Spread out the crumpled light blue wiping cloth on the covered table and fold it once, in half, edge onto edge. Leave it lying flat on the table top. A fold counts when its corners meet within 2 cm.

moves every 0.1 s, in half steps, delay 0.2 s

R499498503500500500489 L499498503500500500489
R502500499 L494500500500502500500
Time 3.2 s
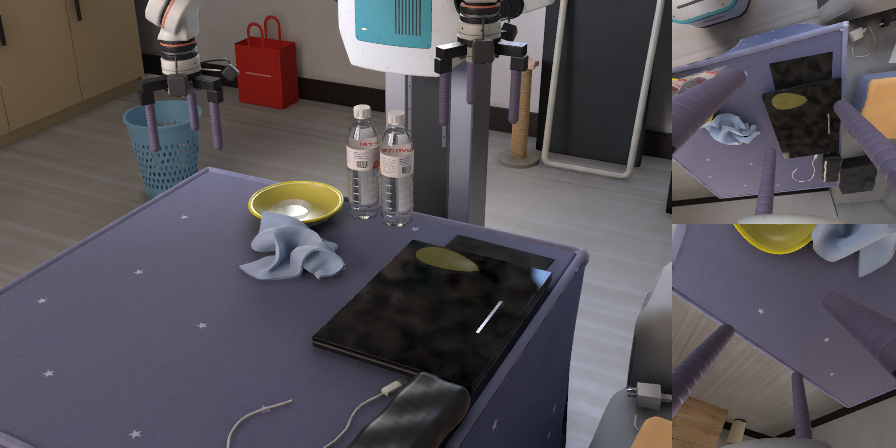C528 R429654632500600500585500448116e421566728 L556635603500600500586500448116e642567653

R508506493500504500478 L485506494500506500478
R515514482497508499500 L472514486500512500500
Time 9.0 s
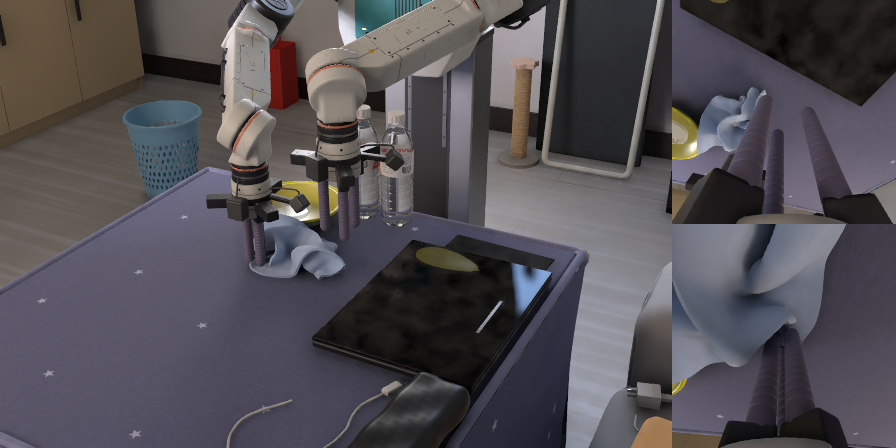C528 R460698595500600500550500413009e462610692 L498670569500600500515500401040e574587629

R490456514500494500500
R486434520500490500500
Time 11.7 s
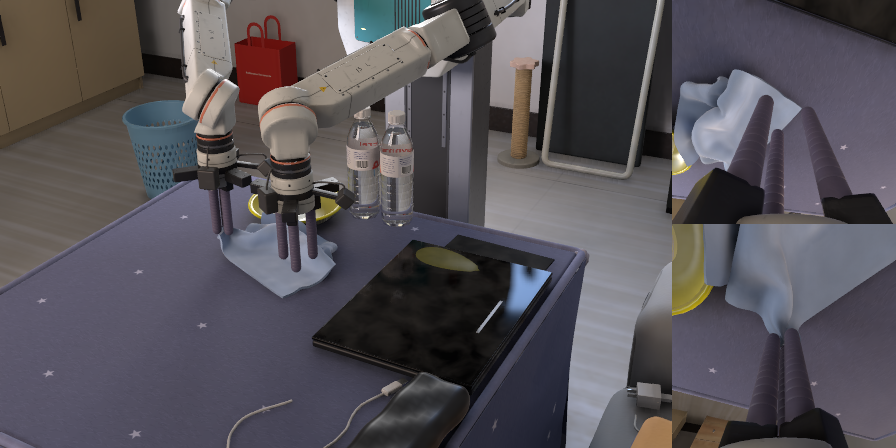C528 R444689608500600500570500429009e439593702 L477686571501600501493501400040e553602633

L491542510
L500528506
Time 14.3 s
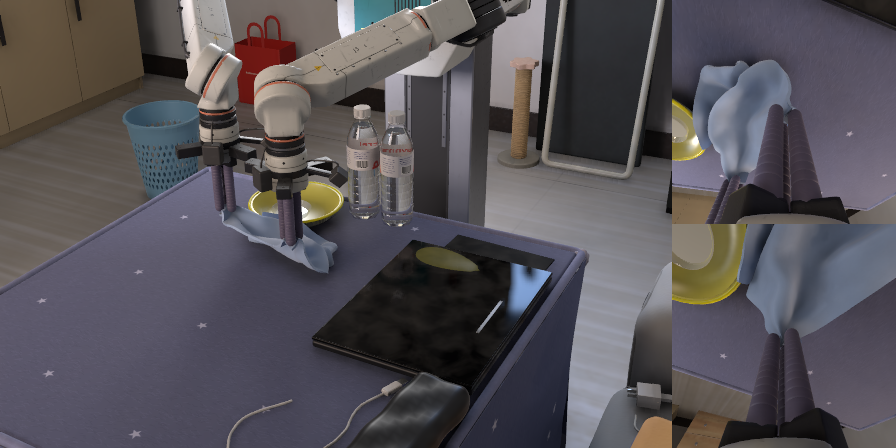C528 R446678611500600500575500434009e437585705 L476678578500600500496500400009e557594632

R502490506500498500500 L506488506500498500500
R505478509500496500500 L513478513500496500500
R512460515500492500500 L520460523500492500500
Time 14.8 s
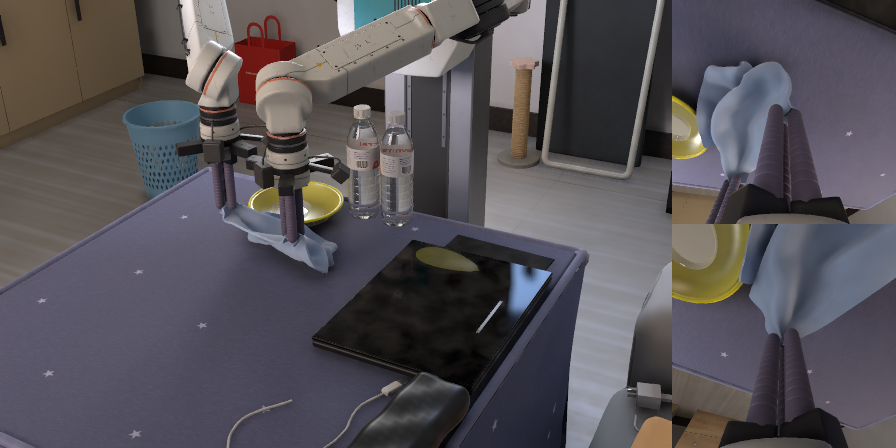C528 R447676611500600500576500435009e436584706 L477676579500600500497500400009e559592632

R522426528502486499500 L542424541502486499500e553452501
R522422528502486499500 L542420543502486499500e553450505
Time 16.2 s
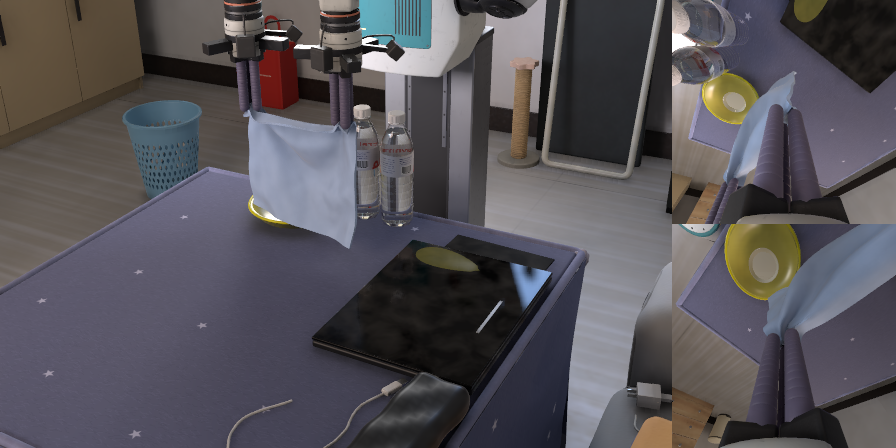C528 R460636625500600500591500458009e436558720 L500636600500600500524500403009e591561637

hold
hold
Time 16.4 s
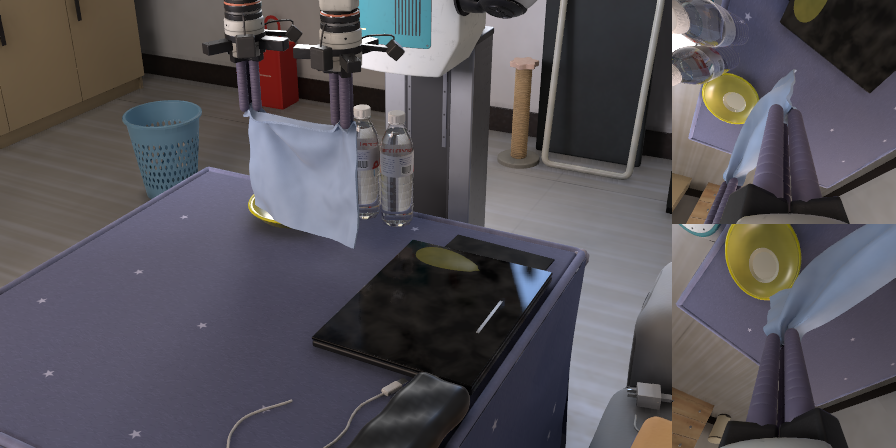C528 R459636625500600500591500458009e436558720 L500636600500600500524500403009e591561637

hold
hold
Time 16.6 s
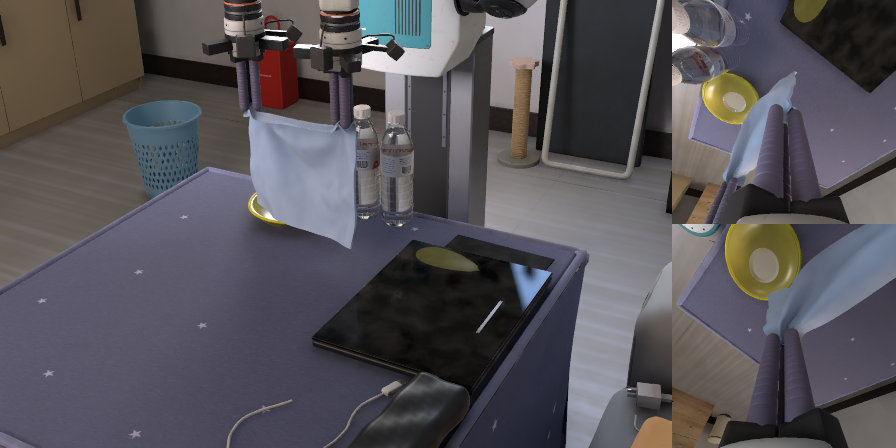C528 R459636625500600500591500458009e436558720 L500636600500600500524500403009e591561637

hold
hold
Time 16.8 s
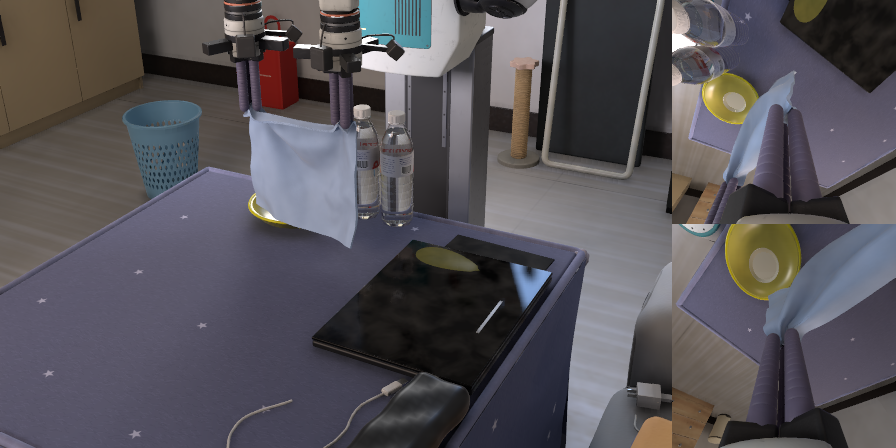C528 R459636625500600500591500458009e436558720 L500636600500600500524500403009e591561637

hold
hold
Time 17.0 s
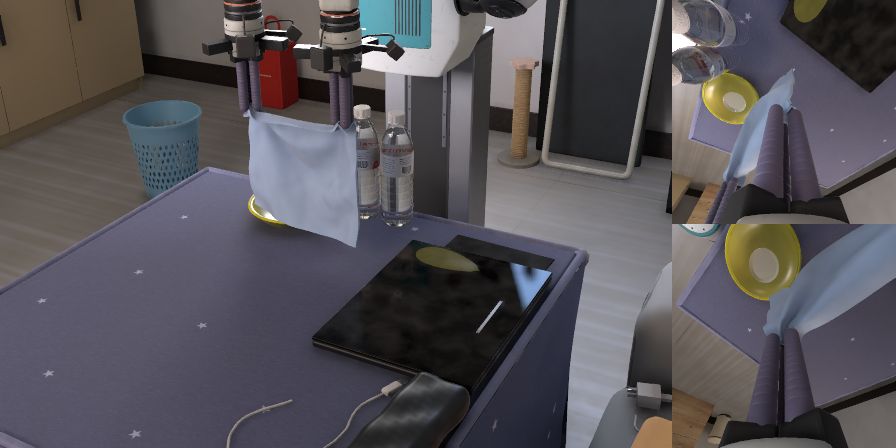C528 R459636625500600500591500458009e436558720 L500636600500600500524500403009e591561637

hold
hold
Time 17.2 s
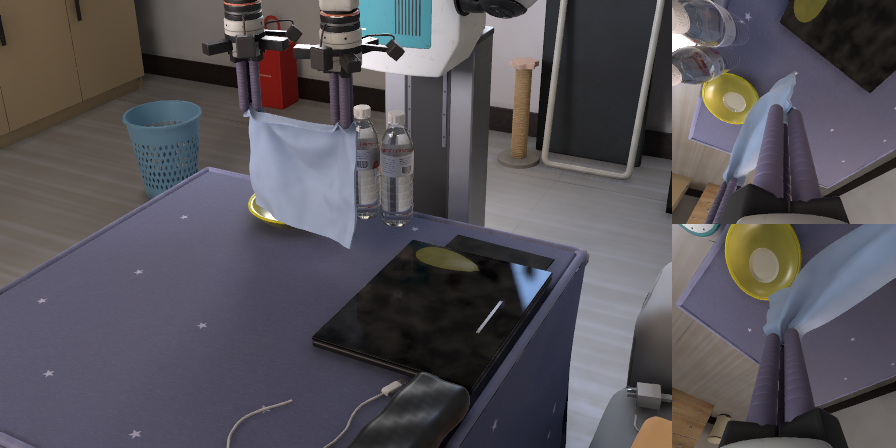C528 R459636625500600500591500458009e436558720 L500636600500600500524500403009e591561637

hold
hold
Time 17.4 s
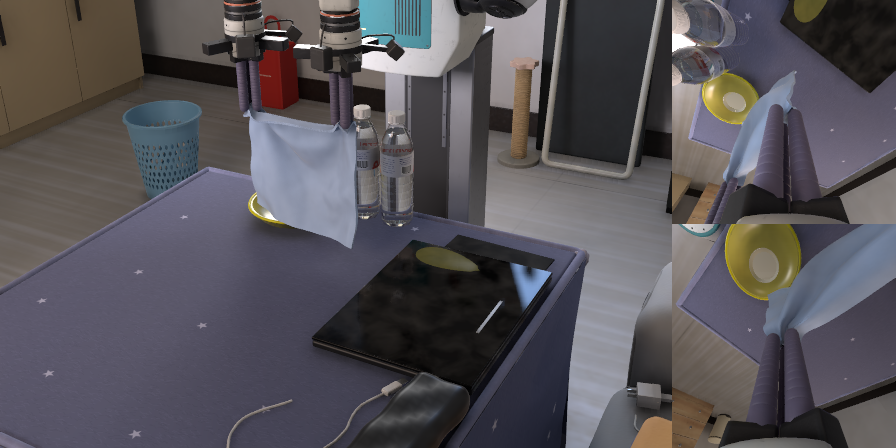C528 R459636625500600500591500458009e436558720 L500636600500600500524500403009e591561637

hold
hold
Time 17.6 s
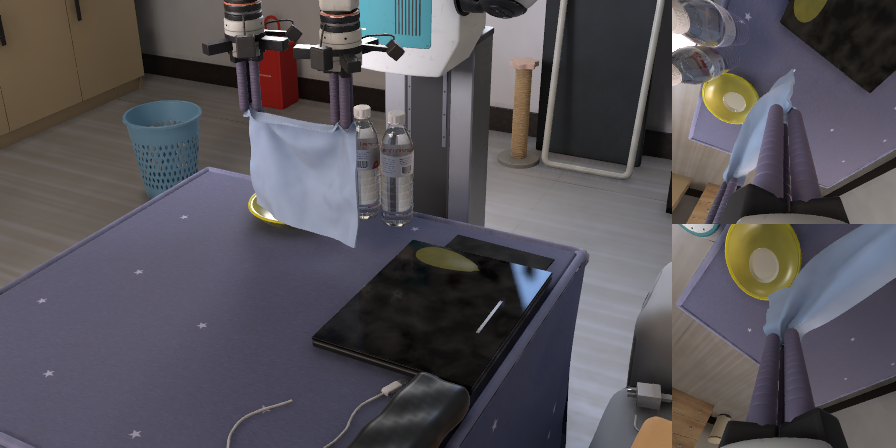C528 R459636625500600500591500458009e436558720 L500636600500600500524500403009e591561637

hold
R494506496498500501500 L494506496498500501500
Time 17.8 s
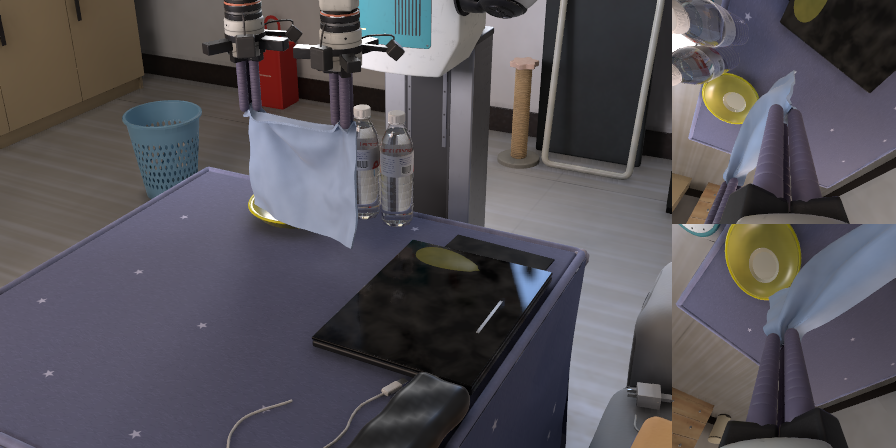C528 R459636625500600500591500458009e436558720 L500636600500600500524500403009e591561637

R488516485495500504500 L488514485494500502500
R477530470491500505500 L479530469491500505500
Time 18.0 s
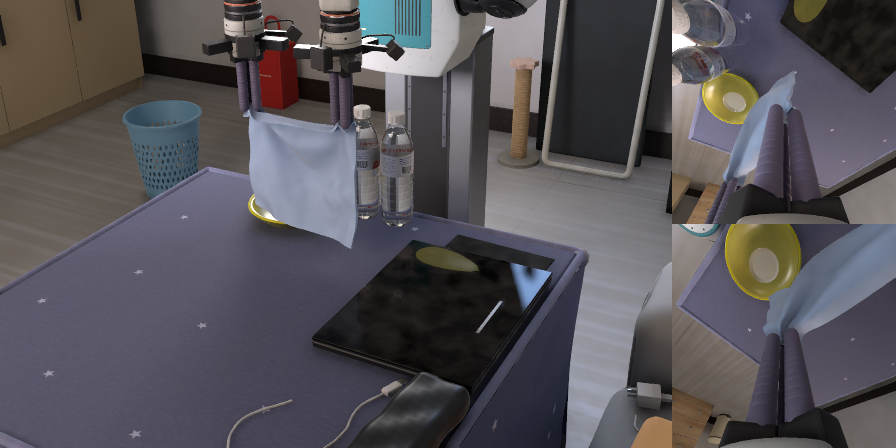C528 R459636625500600500591500458009e436558720 L500636600500600500524500403009e591561637

R469542458487500506500 L470542457487500506500
R461556448484500508500e502536474 L463556447484500510500e472542480
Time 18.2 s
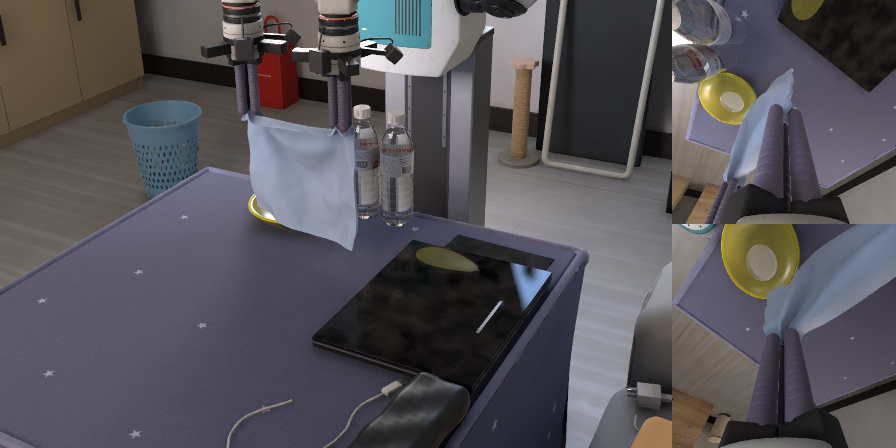C528 R458638623499600499591500458009e436559719 L499637598499600499524499403009e590562637

R457564443482500510500 L459564442482500510500e469548479
R456568441482500510500 L458570440482500510500e468550481
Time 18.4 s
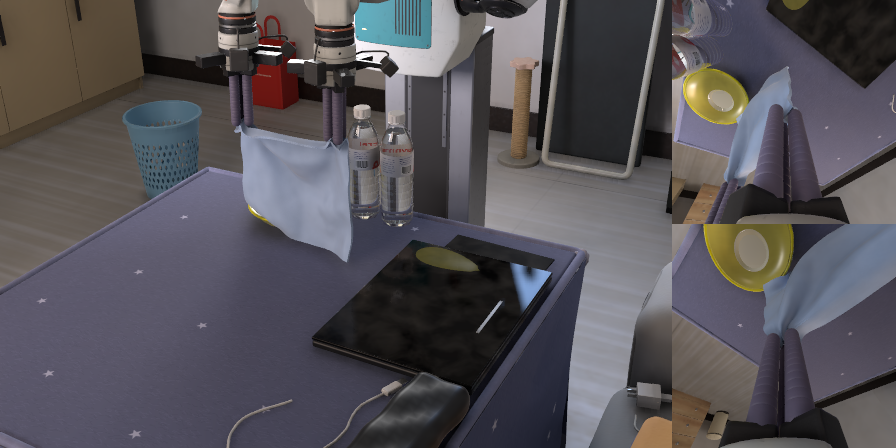C528 R455642618497600495590501457009e435562717 L496642594497600495524496403009e587565635

R457570443482500510500 L458570440481500511500e467550484
R458572445481500511500 L459570442481500513500
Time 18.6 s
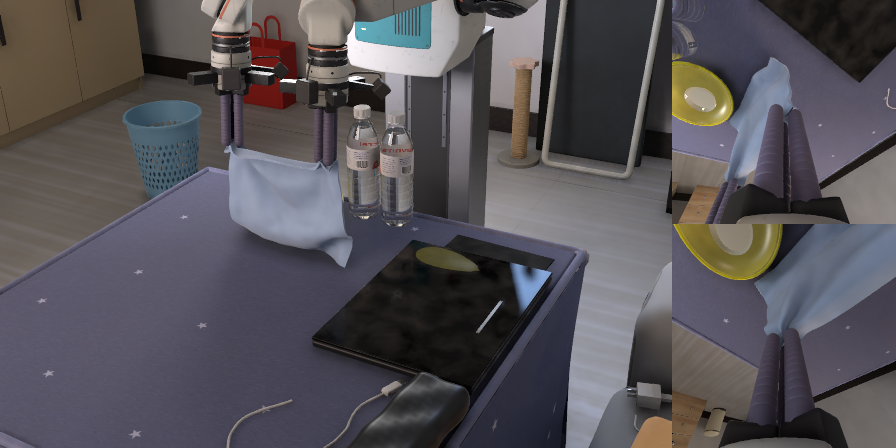C528 R449652610492599488590502457009e436569712 L490652585493599488524490404009e582572632

R458570447481500511500 L461570444481500513500
R458570445482500510500 L461572444482500510500
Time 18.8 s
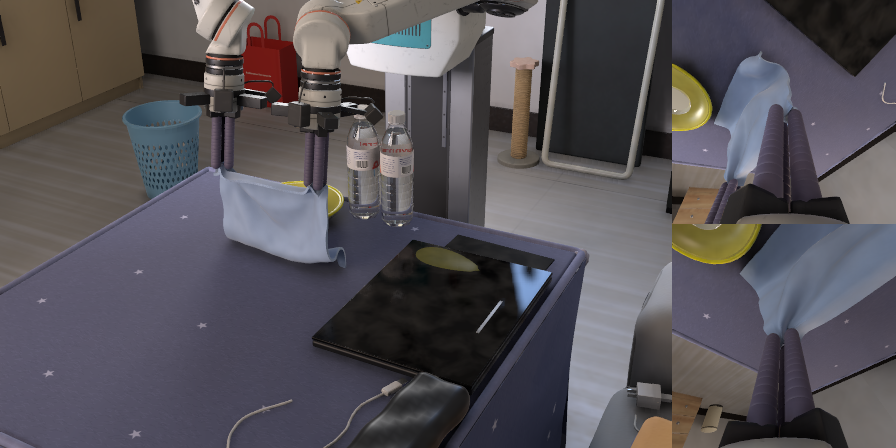C528 R444660604489598482590502457009e436575709 L485660579489598482525485404009e579577631

R458572445482498510500 L461572444482500510500e454560490
R458572445482498510500 L461572442482500510500e456564494
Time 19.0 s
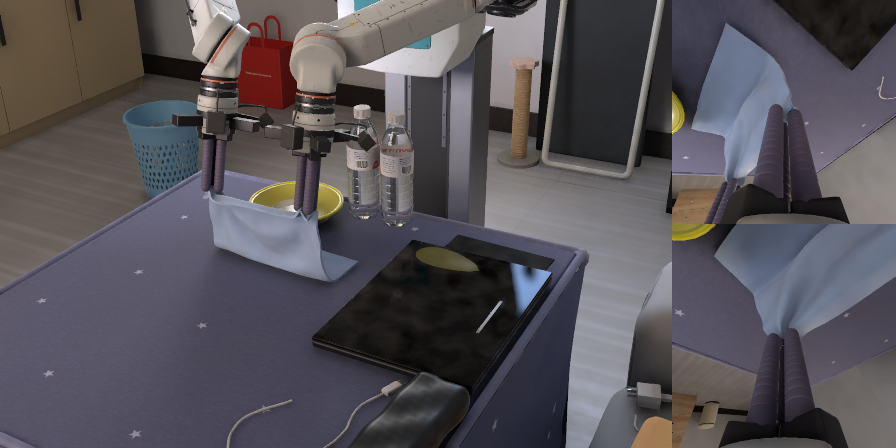C528 R440668597485596476590503457009e437581706 L481668572485596476526480405009e575582630

R460568446482500510500 L463570443481500511500e454564497
R461562448482500510500 L465562447482500510500e456564502
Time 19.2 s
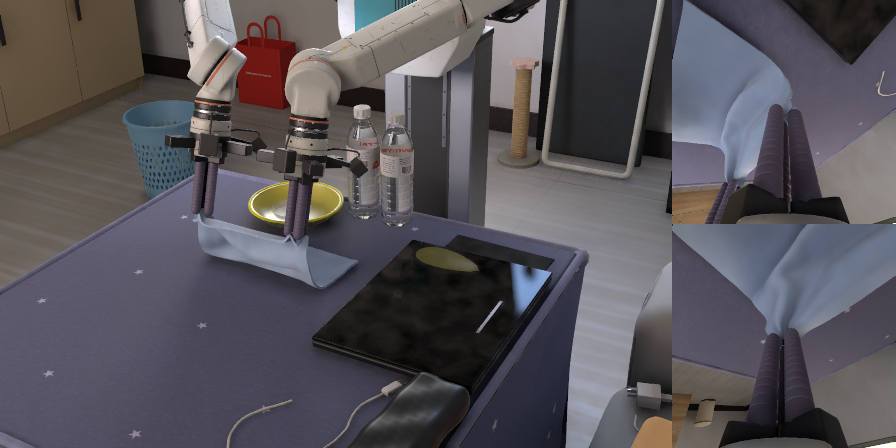C528 R436674593483594472590504457009e438585705 L478674568483595472526477406009e572586630

R461554450482500510500 L465552449482500510500
R466540457484500508500 L467540454484500510500
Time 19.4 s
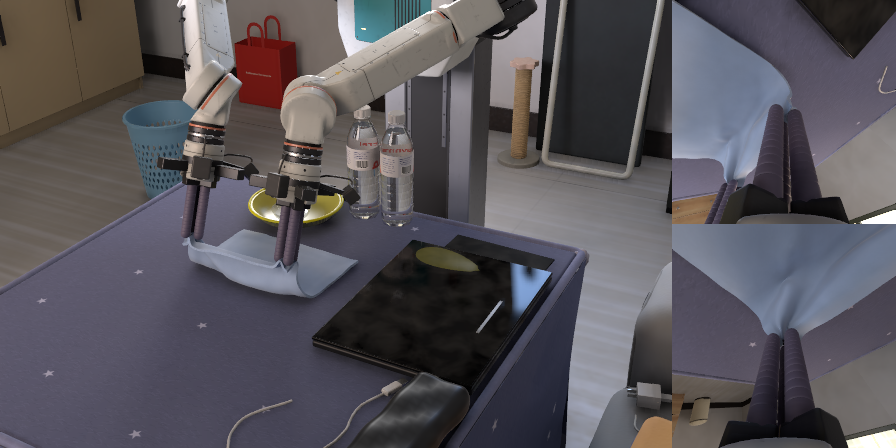C528 R432682587479592467590505457009e440592702 L473682561480592467527472408009e568592629

R471528466487500506500 L474528462487500506500
R479516476491500505500 L483516474491500505500
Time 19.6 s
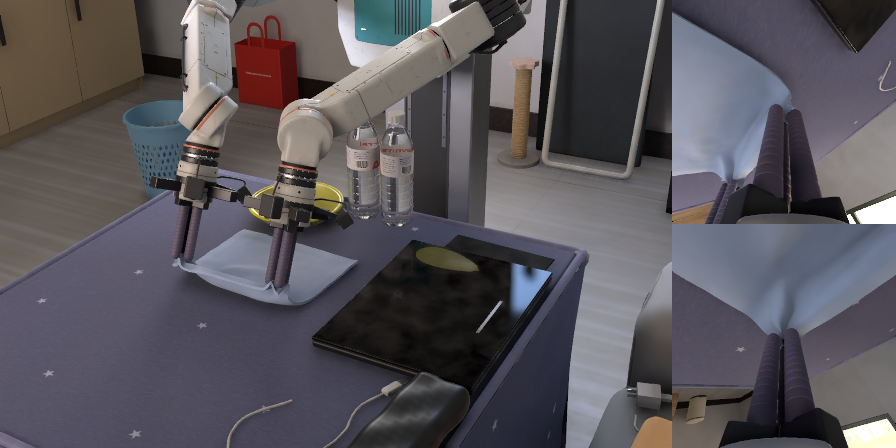C528 R427689581476589462590505457009e443600699 L469688555477589462528468409009e563598630

R487508487493500505531 L490508484493500505531
R495500498
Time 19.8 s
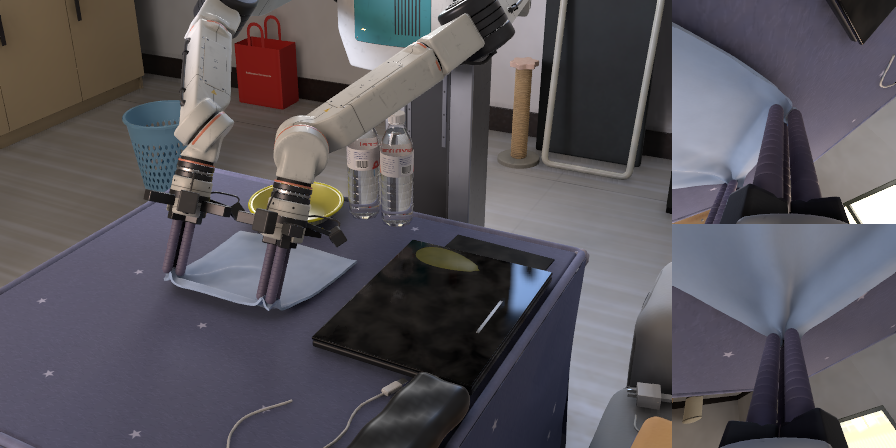C528 R424693576474587457590505456009e447608697 L466693550474587457529465411009e558604631

L500498500
hold
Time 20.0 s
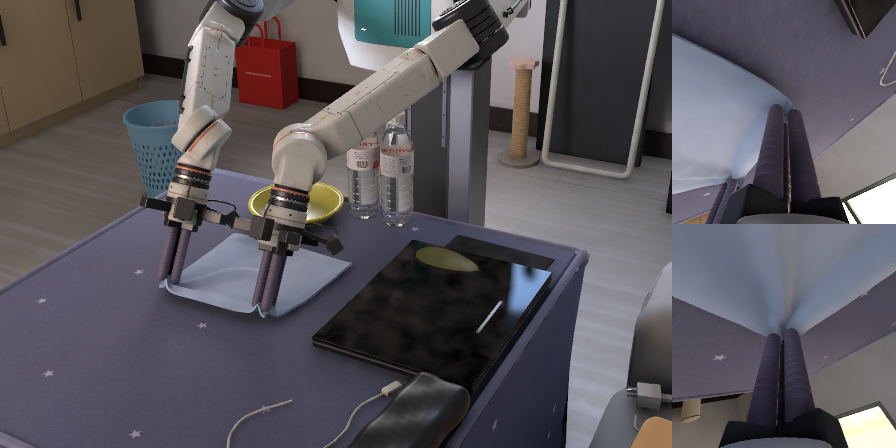C528 R423694574473586456590505456010e447609697 L465694549473586456529464411009e557605631

R501498504
L501498504
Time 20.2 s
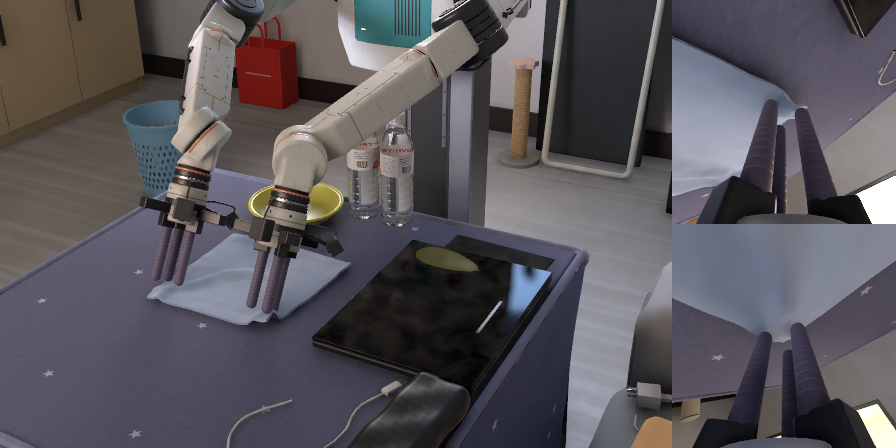C528 R422694574473585455590506456039e447609697 L465693548473585456529463412038e557605631

R502496506 L502496506
R504488511502500499500 L505488509
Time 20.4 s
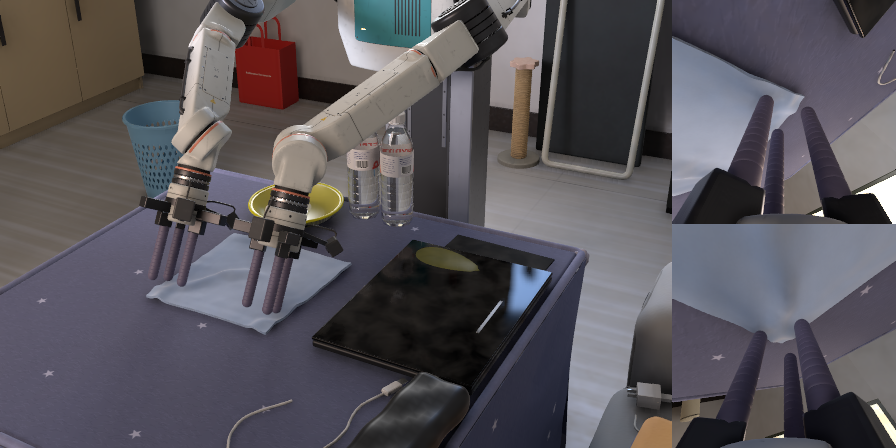C528 R422694574473585455590506456040e447610697 L465694548473585456529463412040e557605632

R508478516504500499500 L507478514503500497500
R514462527505500496500 L515462524507500495500
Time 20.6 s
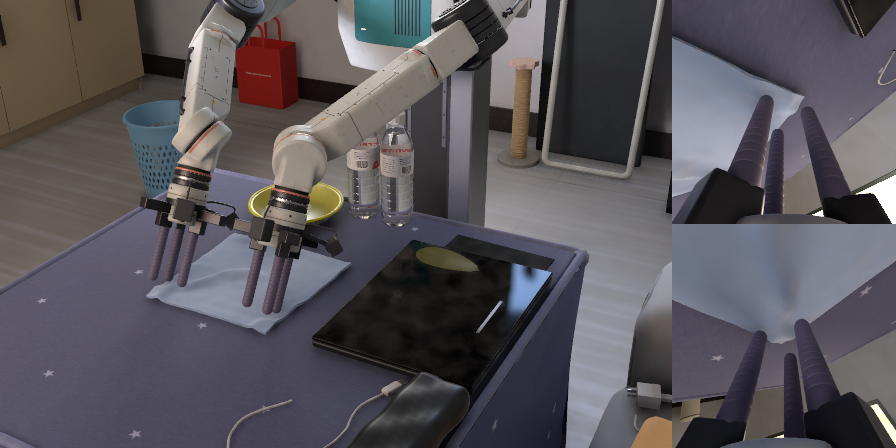C528 R422694574473585455590506456040e447609697 L465693549473585456529463412040e557604631

R519452538508502493500 L519450536509502495500e525474493
R523450547512504492500 L526452544512506492500
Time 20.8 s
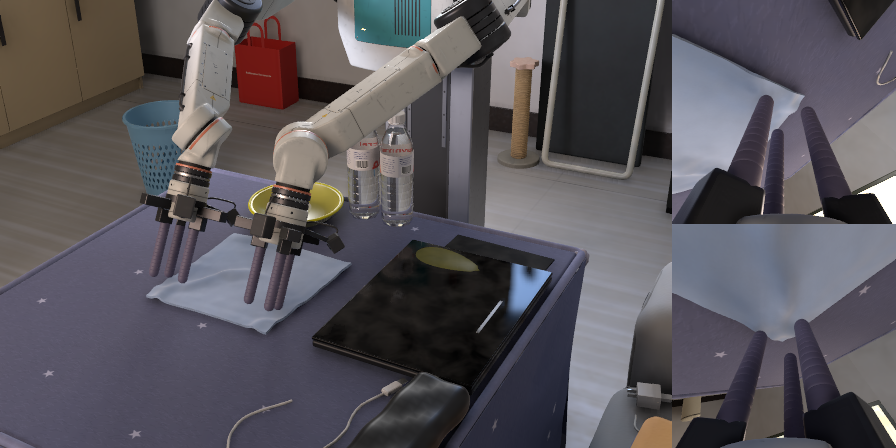C528 R423692575473586457590506456040e446607697 L466692550474586456529464411040e559602631

R529460553516504490500 L532460550513510489500
R528476558517506488500 L535474551514516487500
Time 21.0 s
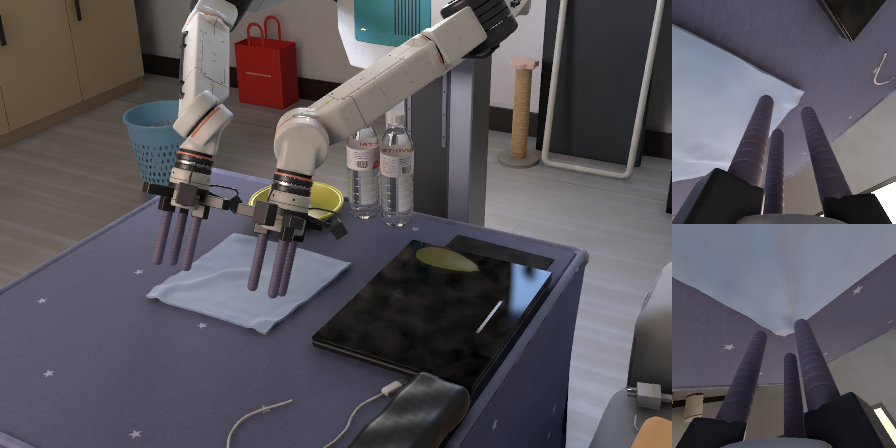C528 R425687579475588459590505456040e442600700 L467687553475588459528466410040e562598630

R525490561519508487500 L537488553516522484500
R525500561519508487500 L536498555518524483500e521506495
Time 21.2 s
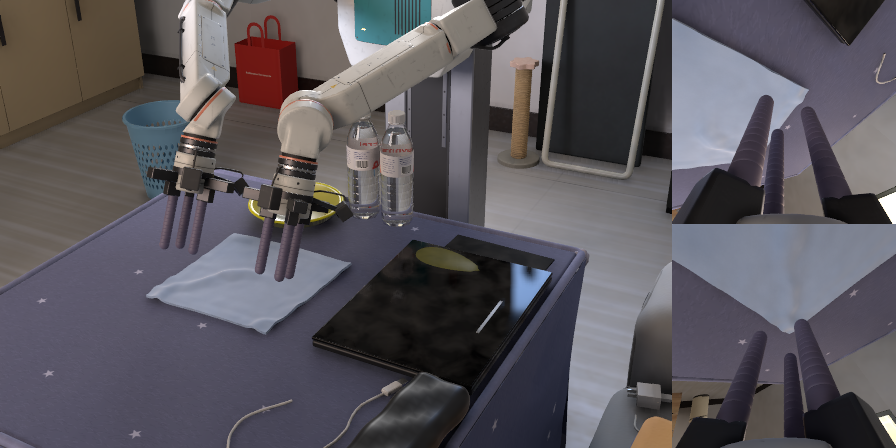C528 R428682584477590464589504455040e440594702 L471682558477590464523469408040e567594629

R527500560518510485500 L538500555518524483500
R530500562520510485500 L540502554517524481500
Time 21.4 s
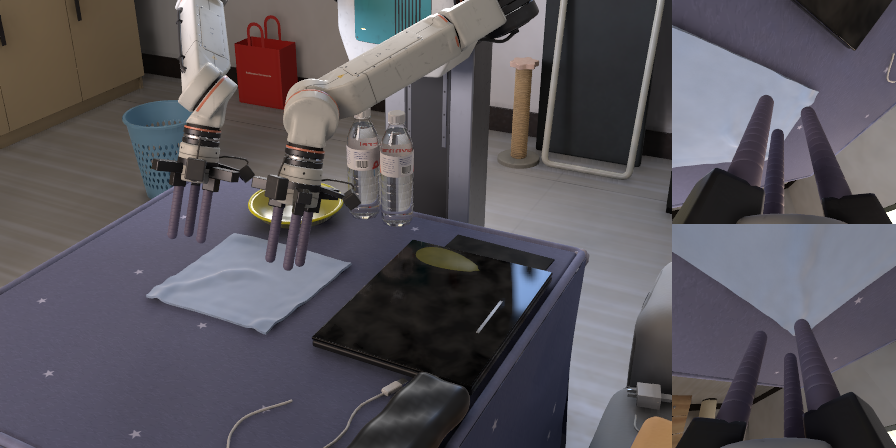C528 R432681592482594472588503452040e437590704 L476681565480594472511474404040e572592629

R528500562520510485500 L540500554517526481500
R528500562518510485500 L540500554518526483500
